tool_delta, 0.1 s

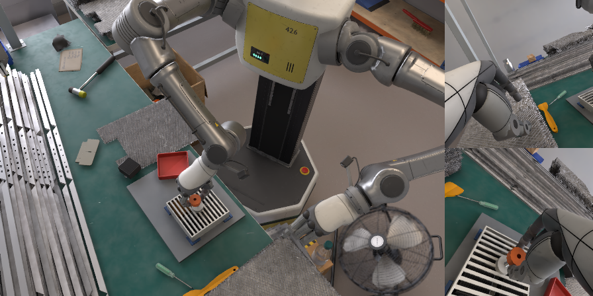R -53 934 479, -1 100 1, -87 -1 -49, 16, tips 15 29 134, 16 73 135, 7 48 68, -12 47 60. L 187 812 340, -50 87 -6, 71 45 55, 23, tips 14 -23 134, 16 -78 135, 7 -47 80, -11 -43 71. Base. Camera 1026, 2 82 58, 100 -2 0

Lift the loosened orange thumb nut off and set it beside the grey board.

R488529491500500491485t500510498i501491497m500500500r500500500 L534490524492496499501t500500500i500500500m500500500r500500500 B500500500
